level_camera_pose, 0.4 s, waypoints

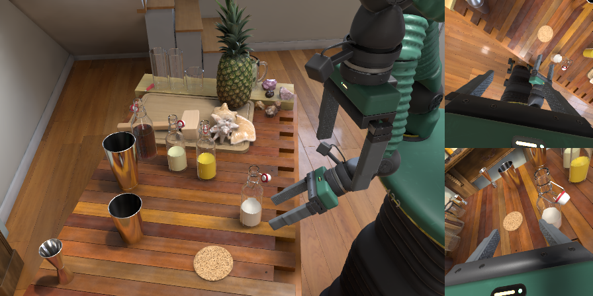R 128 685 571, -79 61 -2, 17 25 95, 89. L 186 387 436, 0 100 0, -23 0 97, 110. Base. Camera 1830, 0 65 76, 100 0 0
R532671393421561498517525595089 L547597359500600500477500597110 B500500500

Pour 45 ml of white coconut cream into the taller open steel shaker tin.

R536677403415548521529510595089
